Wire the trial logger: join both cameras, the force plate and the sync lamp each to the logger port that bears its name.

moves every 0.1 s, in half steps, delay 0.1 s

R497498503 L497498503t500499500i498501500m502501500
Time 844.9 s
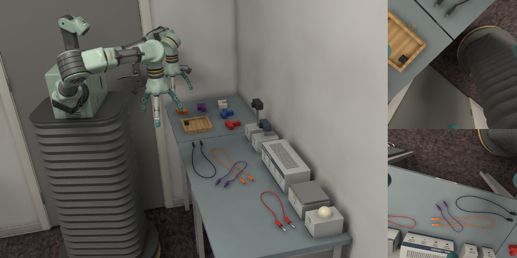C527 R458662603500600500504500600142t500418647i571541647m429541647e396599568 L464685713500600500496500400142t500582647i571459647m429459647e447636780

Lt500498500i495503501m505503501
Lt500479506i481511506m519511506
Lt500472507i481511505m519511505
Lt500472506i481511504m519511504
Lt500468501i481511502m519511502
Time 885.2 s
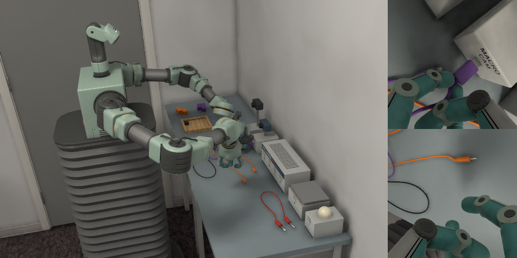C527 R522721604506588547487547413030t500528602i518510647m482510647e475660522 L544745682542589520590456507013t500472600i508498645m492499644e477669722

L521492509
L523492509
L525492510
L526492509
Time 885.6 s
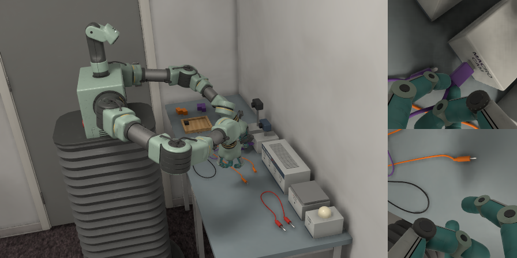C527 R522721604507588547487547413030t500528602i518510647m482510647e475660522 L545744682541589520590457507016t500472600i508493645m491496645e478669721

Lt500500501i488510492m513507492
Lm513508492
Lt500499502i488512492
hold
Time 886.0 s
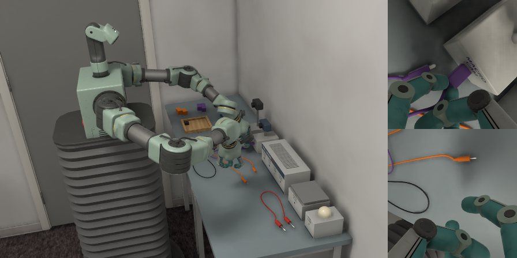C527 R522721604506588547487547413030t500528602i518510647m482510647e475660522 L547744682541589520590457507018t500472601i508491645m491493645e478669720

hold
hold
hold
L502498506
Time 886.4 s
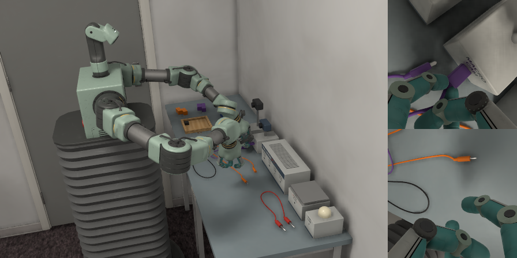C527 R522721604506588547487547413030t500528602i518510647m482510647e475660522 L547744682541589520590457507018t500471602i508491646m491493645e478669720

L491502505
L484504503
L480504501
hold
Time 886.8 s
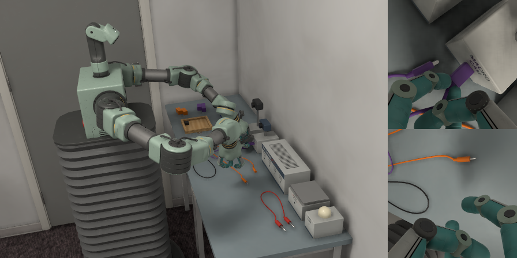C527 R522722604506588547487547413030t500528602i518510647m482510647e475660522 L546744682542589520590456507015t500471602i508496645m491498644e478670721

hold
hold
Li488502494m512500494
Lt500501498
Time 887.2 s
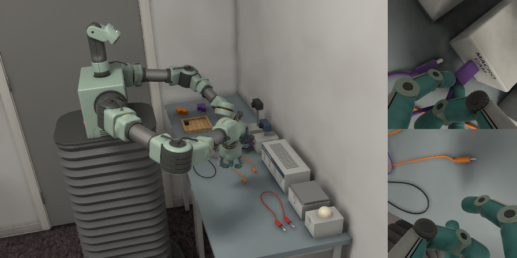C527 R522722604506588547487547413030t500528602i518510647m482510647e475660522 L545745682542588520589456507014t500471603i508500644m491502643e477670722

hold
Li508496499m492495499
hold
Li508495499
Lt500500501i510493502m490492502
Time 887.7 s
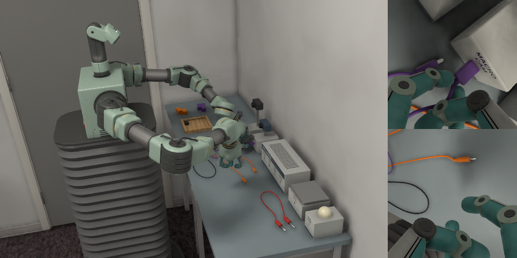C527 R522722604506588547487547413030t500528602i518510647m482510647e475660522 L544745682542588520589456507019t500472601i512498643m487499642e477670722

Li506493503m494493503
Lt500499502i502495503m498494504
hold
Li498499501m502498501
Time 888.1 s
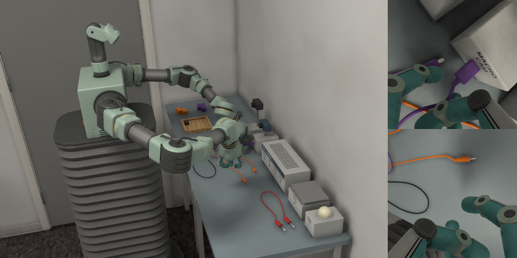C527 R522722604506588547487547413030t500528602i518510647m482510647e475660522 L544745682542588520589456507032t500472602i520490646m480491646e477670722

hold
hold
R499498508500510500500 L489482499
R505502515499522498500 L479466500
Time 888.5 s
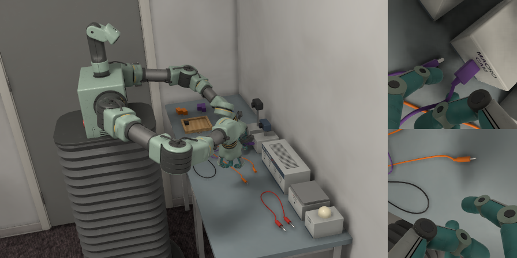C527 R522722604507588547486547413030t500528602i518510647m482510647e475660522 L544744682542588520589456507031t500471603i518490646m481490646e477669723

R509506526499544498500 L455444509497500500500
R514510538499562498500 L433434523496500498500
R517512548502578499500 L407432548492500497500
R520512554502586499500 L390438568489500496500
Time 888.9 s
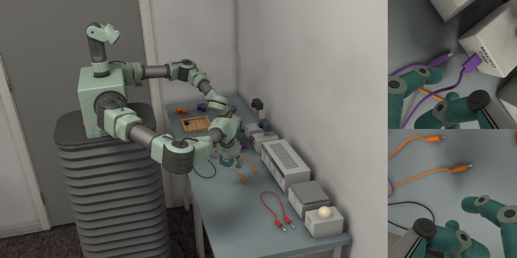C527 R525723608519589543465546419030t500528602i518510647m482510647e476662524 L537736684543588519589455508031t500471603i518490646m481490646e476664728

R521512556502590499500 L379446583487500498500
R524512556502592499500 L377450587487500498500
R525512555502592499500 L378454585487500498500
R525514555502592499500 L386458579489500496500e403478609
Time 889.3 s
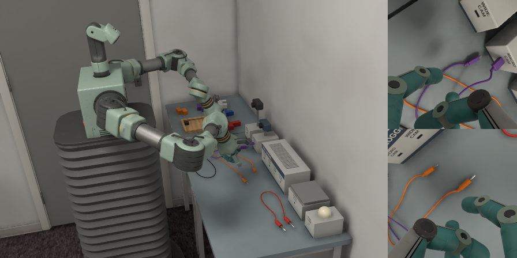C527 R530727618539588525425547453030t500528602i518510647m482510647e487667536 L514726699545588511588453511031t500471603i518490646m481490646e461656755

R525512557499592498500e570508622 L407466564490500498500e418480583
R525512557499592498500e569488633 L433476544
R527510556499592498500e565464644 L463486524
R527514553499590498500e555456648
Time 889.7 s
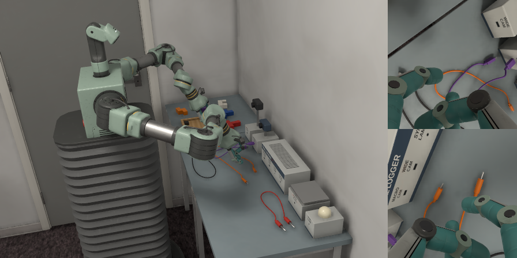C527 R534729626547588504412547492030t500528602i518510647m482510647e495668552 L502722707547588508587453513031t500471603i518490646m481490646e450654765

R527514553500590500500e543452650 L494496502
R527514553502590499500e531458650
R528512552500592497500e518464650
R528514552499590498500e506478655
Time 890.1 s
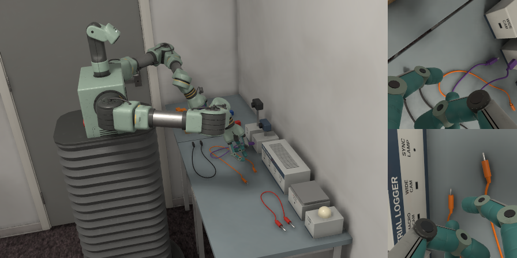C527 R540733636541588477423547544030t500528602i518510647m482510647e504659583 L501721708546588508587453513031t500471603i518490646m481490646e448653767

R528514552499590498500e494504650
R528518552502588499500e483526643
R523526546502580499500
R521532537502568499500
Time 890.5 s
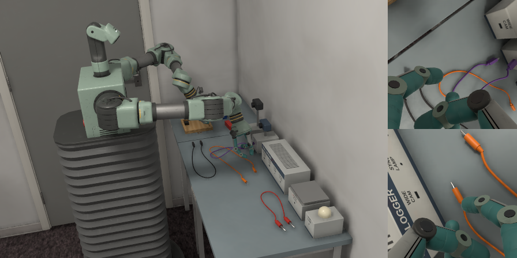C527 R544736643526588460451547573030t500528602i518510647m482510647e504659602 L501721708546588508587453513031t500471603i518490646m481490646e449653767

R514534525502550499500
R507532515502532499500
R503520503
R499510498
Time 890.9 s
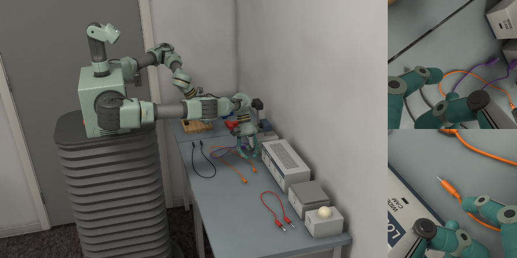C527 R547742648514588455474547584030t500528602i518510647m482510647e498667620 L501721708546588508587453513031t500471603i518490646m481490646e449653767

R499500496
R497498497
hold
hold
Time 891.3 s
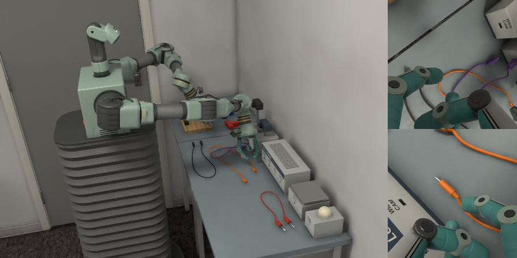C527 R547743648514588455475547585030t500528602i518510647m482510647e498668621 L501721708546588508587453513031t500471603i518490646m481490646e449653767

hold
hold
R496496493 L499496496
hold
hold
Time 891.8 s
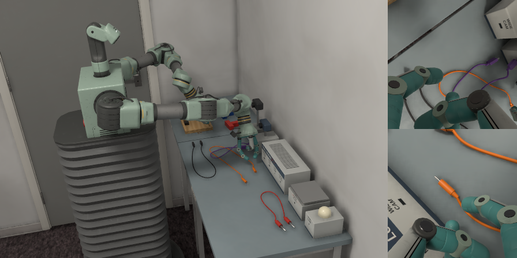C527 R547743648514588455475547584030t500528602i518510647m482510647e498668621 L501721708546588508587453513031t500471603i518490646m481490646e449653767

hold
hold
Ri495497500m505498500
Rm505497500
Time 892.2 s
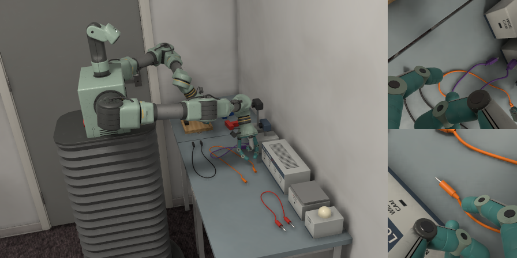C527 R547742648514588455475547584030t500528602i518510647m482510647e498668620 L501721708546588508587453513031t500471603i518490646m481490646e449653767

Ri494497500m505497500
hold
Rm502499500
hold
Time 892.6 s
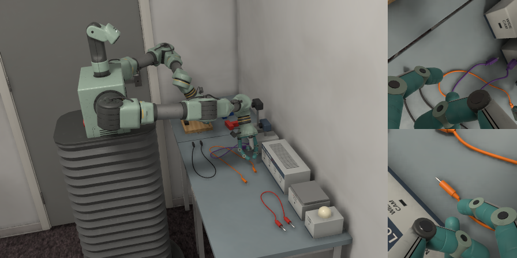C527 R547742648514588455475547584022t500528602i512507647m487507647e498668620 L501721708546588508587453513031t500471603i518490646m481490646e449653767

hold
hold
hold
R498508486
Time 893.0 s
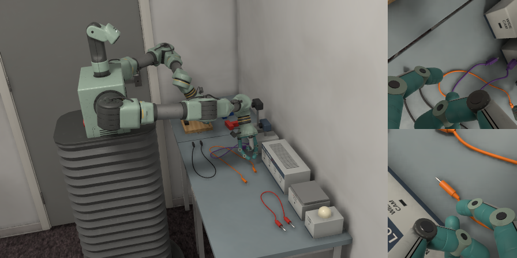C527 R547742648514588455475547584021t500528602i512507647m488507647e498668620 L501721708546588508587453513031t500471603i518490646m481490646e449653767

R501522476500502500500t500500499
R503538466
R503546466t500500499 L499498496
R502540475
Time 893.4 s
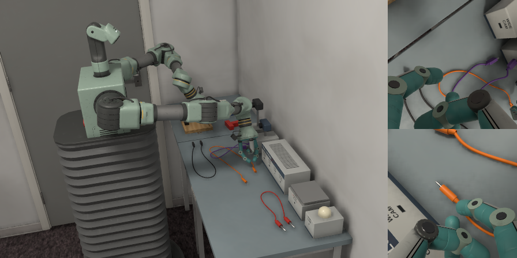C527 R548747644513588455475547585021t500528601i512507647m488507647e498672618 L501721708546588508587453513031t500471603i518490646m481490646e449653767

R500528484t500500501
R498514494
hold
hold
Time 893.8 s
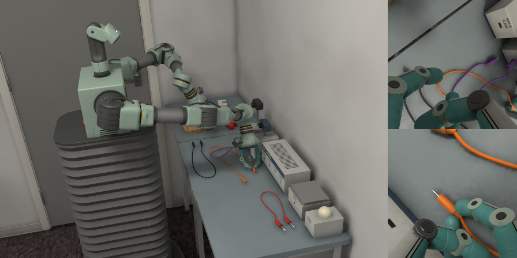C527 R548752642513588455476547585020t500528602i511506646m489506646e497674618 L501721708546588508587453513031t500471603i518490646m481490646e449653767

R496502495501500502500i501503500m499502500
Rt500500498i501504500m499504500
Ri502506501m498505501
Ri484494492m515494492
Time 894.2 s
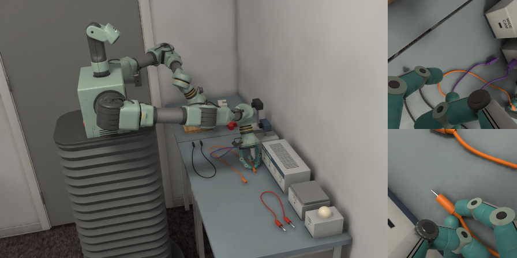C527 R548752642513588455476547585020t500528601i512506646m489506646e497675618 L501721708546588508587453513031t500471603i518490646m481490646e449653767

R495500497500500500500m516493491
Rt500500501i487494493m514494492
Ri491499496m510499495
Rt500500502i492501496
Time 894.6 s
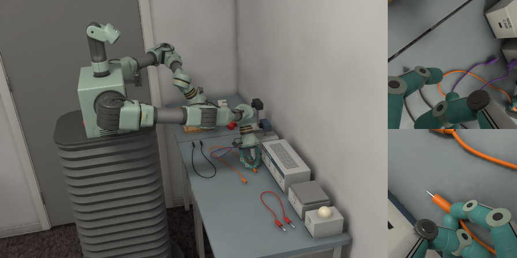C527 R548752642513588455476547585012t500528601i506502643m493502643e497675618 L501721708546588508587453513031t500471603i518490646m481490646e449653767

R497496497
hold
hold
hold
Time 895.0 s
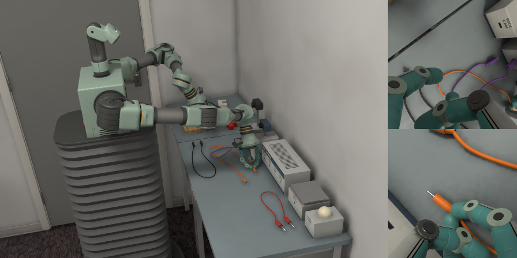C527 R548752642513588455476547585013t500528603i507503644m493503643e497675618 L501721708546588508587453513031t500471603i518490646m481490646e449653767

hold
R496484495
R495466494500496500500
R490442485500486500500
R484424475500472500500
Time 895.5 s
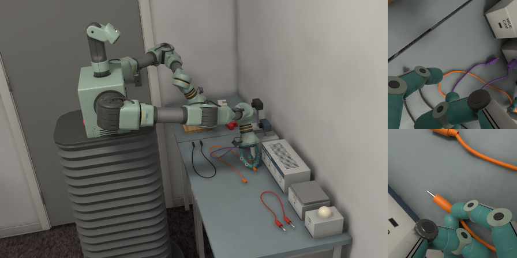C527 R548749642514588455474547584013t500528602i507503644m493503643e498673617 L501721708546588508587453513031t500471603i518490646m481490646e449653767

R476420460500456500500
R471424451500442500500
R473440444501434502500
R482458445501430502500
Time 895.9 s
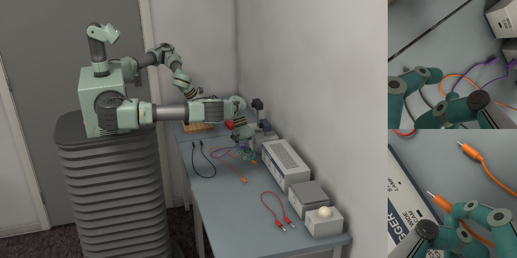C527 R545737636526588460453547575013t500528603i507503644m493503644e504661601 L501721708546588508587453513031t500471603i518490646m481490646e449653767

R491476447501430502500
R500488450501430502500
R504496449500428503500
R507498449500428503500
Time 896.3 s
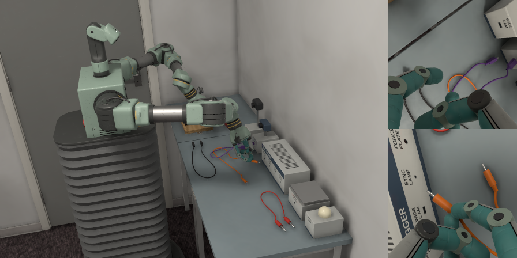C527 R544733628539589475426546549013t500528602i507503644m493503644e504654581 L501721708546588508587453513031t500471603i518490646m481490646e449653767

R507506449501428504500
R508514451501430504500
R509526453501432502500
R514534454501434502500
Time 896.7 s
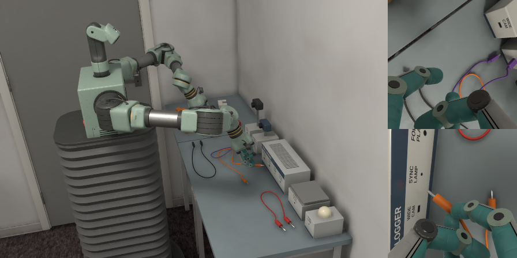C527 R546735620544590493411544514013t500528602i507503644m493503644e501654564 L501721708546588508587453513031t500471603i518490646m481490646e449653767

R520538465501446502500
R527536477500460500500
R528528489500476500500
R524518498
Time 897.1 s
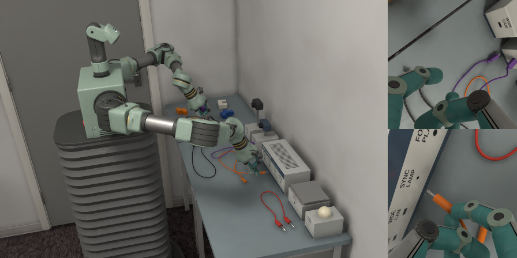C527 R550741614543590507411544486013t500528603i507503644m493503644e497658553 L501721708546588508587453513031t500471603i518490646m481490646e449653767

R514508501
hold
hold
hold
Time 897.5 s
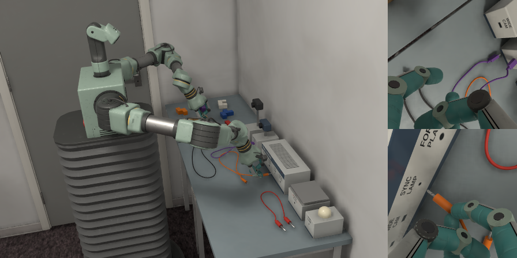C527 R553743614543590508412544484013t500528602i507503644m493503644e497660553 L501721708546588508587453513031t500471603i518490646m481490646e449653767

hold
hold
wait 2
R497498503
R498498504
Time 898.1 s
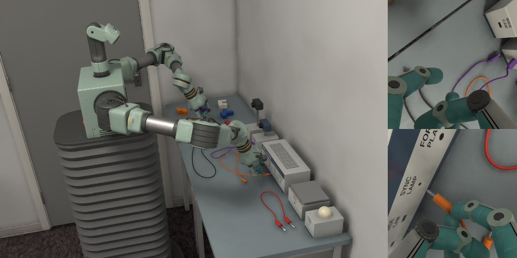C527 R553743614543590508412544484013t500528603i507503644m493503644e497660553 L501721708546588508587453513031t500471603i518490646m481490646e449653767

hold
hold
hold
hold
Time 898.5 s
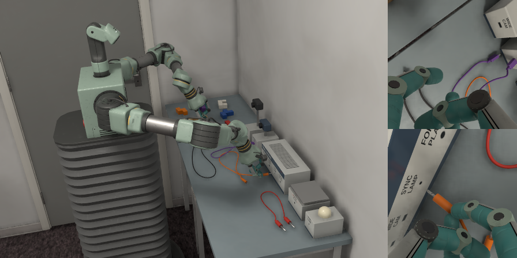C527 R553743615543590508412544484013t500528602i507503644m493503644e497660554 L501721708546588508587453513031t500471603i518490646m481490646e449653767

R503496497500496503500
R507496496500494506500
R513496497499492508500
R513496497499492508500
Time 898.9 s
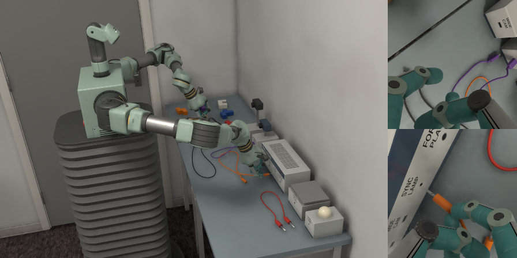C527 R554743615541591509411542482013t500528603i507503644m493503644e497660554 L501721708546588508587453513031t500471603i518490646m481490646e449653767

R512496498
R508496501
R507496502
R508496503
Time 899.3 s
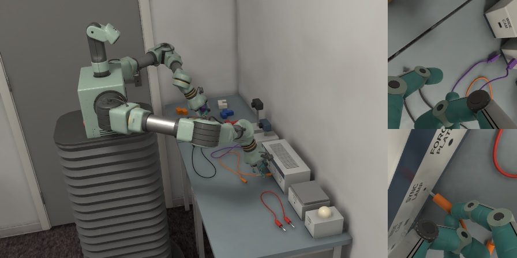C527 R556743615538592510410539479013t500528602i507503644m493503644e498660555 L501721708546588508587453513031t500471603i518490646m481490646e449653767

R510496502
R513494502
R515492503
R518490503
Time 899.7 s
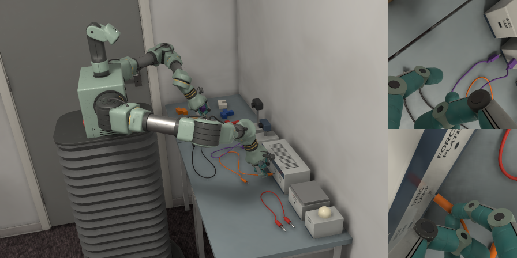C527 R558743615537592509410539479014t500528602i507505644m493504644e498660556 L501721708546588508587453513031t500471603i518490646m481490646e449653767

R520490504
R520490504
R520492504
R522492505
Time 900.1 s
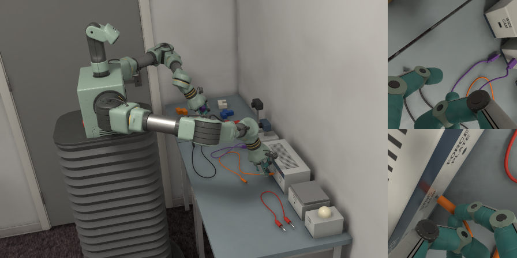C527 R560742616537593509410538479018t500528602i507509645m493509645e499660558 L501721708546588508587453513031t500471603i518490646m481490646e449653767

R524492503500500494500
R522494505501500489500
R521494503t500500499
hold
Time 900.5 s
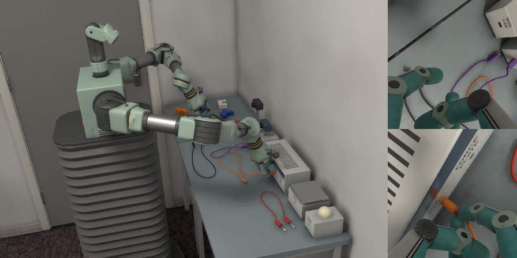C527 R562742616539592509411540479022t500528602i507512645m492512645e499660559 L501721708546588508587453513031t500471603i518490646m481490646e449653767

Rt500501500
Rt500500501i491490494
Rm510489493
Rt500499498
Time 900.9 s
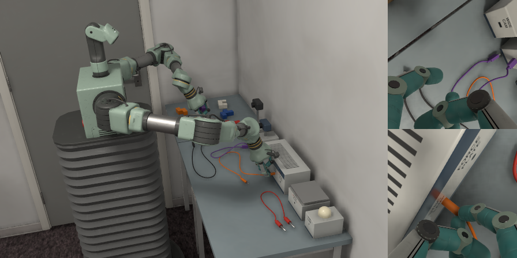C527 R562742616540591509411541479022t500528602i507513645m492512645e499660560 L501721708546588508587453513031t500471603i518490646m481490646e449653767

hold
hold
R502500499500500500500
R492504497500500503500
R483506496
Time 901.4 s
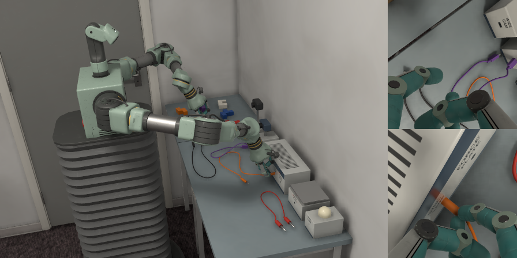C527 R562742616539592509411540479019t500528600i507510645m492510645e499660559 L501721708546588508587453513031t500471603i518490646m481490646e449653767

R480504496
R483502496500500500500
Rt500501502i491498495m510497494
Ri491500496m510499495
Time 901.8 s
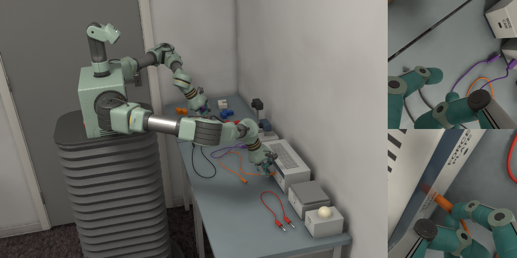C527 R560743616538592509410539479013t500528601i507503644m492503644e499660558 L501721708546588508587453513031t500471603i518490646m481490646e449653767

Rt500500499m510501495
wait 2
Ri508504499m492504499
hold
Rt500500501i508504499m492504499
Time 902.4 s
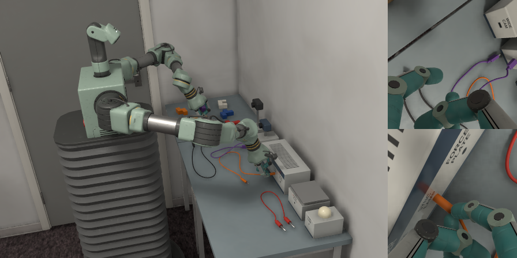C527 R560743615538592509410539479014t500528600i507504643m492503643e499660558 L501721708546588508587453513031t500471603i518490646m481490646e449653767

Rt500500502i511507502m489507502
Ri506504503m494505503
Rt500500502i503503504m497503504
Rm501500503
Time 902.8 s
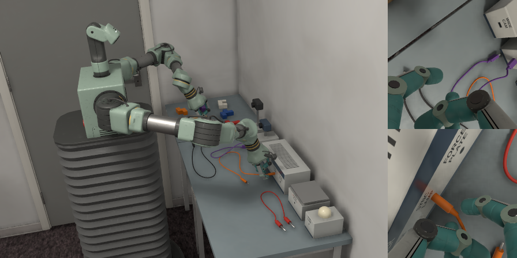C527 R559743615538592509410539479031t500528602i519510644m481510644e499660558 L501721708546588508587453513031t500471603i518490646m481490646e449653767

Rt500500498i499500501
hold
Rm501500500
hold
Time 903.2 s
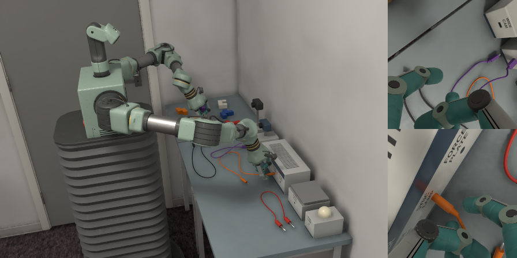C527 R559743615538592509410539479031t500528600i519511646m481510647e499660558 L501721708546588508587453513031t500471603i518490646m481490646e449653767

hold
Rt500500501
Rt500500502
R496490498
R490476495
R479458481500510500500e494472481
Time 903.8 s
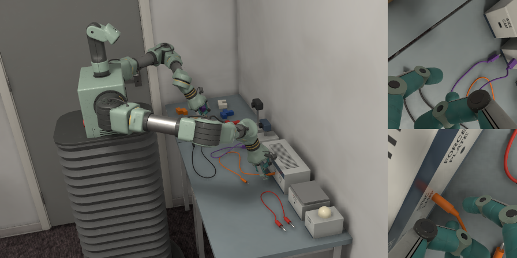C527 R559743615538592509410539479031t500528602i519511646m482510647e499660558 L501721708546588508587453513031t500471603i518490646m481490646e449653767

R466446460502522499500e487460464
R460448432500542497500
R461460405500562494500
R472476387499576493500
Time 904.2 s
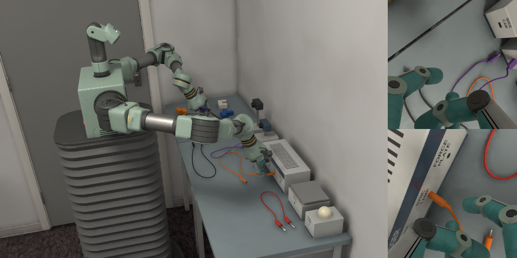C527 R554735608540592503409540493031t500528602i519511646m482510647e495653549 L501721708546588508587453513031t500471603i518490646m481490646e449653767

R488488381498584494500
R507494381498588494500
R516496384496588493500
R528502384495588494500
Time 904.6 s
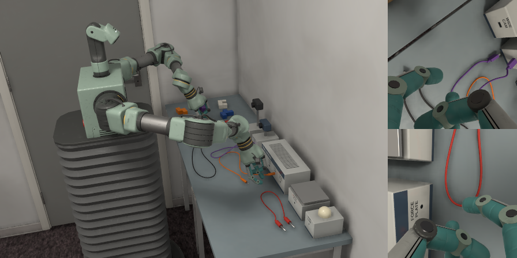C527 R553733587540590483418543537031t500528602i519511646m482510647e492653543 L501721708546588508587453513031t500471603i518490646m481490646e449653767

R540508387495588497500
R551520396496584498500
R557536409497574500500
R549542432499558498500
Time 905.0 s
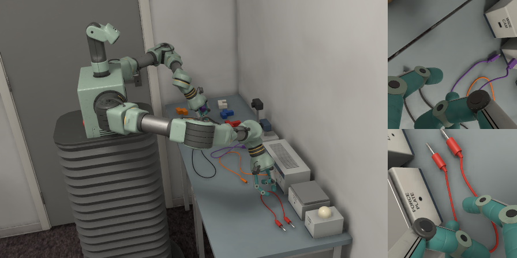C527 R559735569529589464443546568031t500528602i519511646m482510647e493655545 L501721708546588508587453513031t500471603i518490646m481490646e449653767

R533542456499538498500
R515530477499520498500
R505514490
hold
